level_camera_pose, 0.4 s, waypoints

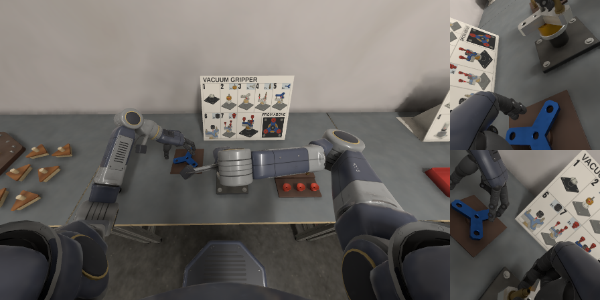R -13 461 268, 1 100 1, -18 -1 98, 0, tips 16 37 124, 16 59 125, 6 45 63, -10 43 56, -22 42 51. L -195 528 386, 0 100 0, -97 0 -26, 96, tips 15 10 124, 23 -103 125, 6 -103 126, -10 -40 66, -22 -39 60. Base. Head 0 52. Camera 589, 0 79 61, 100 0 0
R497615317501600501482499598000t500500500i500500500m500500500r500500500l500500500 L451632347500600500403500474096t500500500i500500500m500500500r500500500l500500500 B500500500 E500500

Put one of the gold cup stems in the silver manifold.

R497615317501600501482499598003t500497500i500502500 Li500501500m500499500r500500499
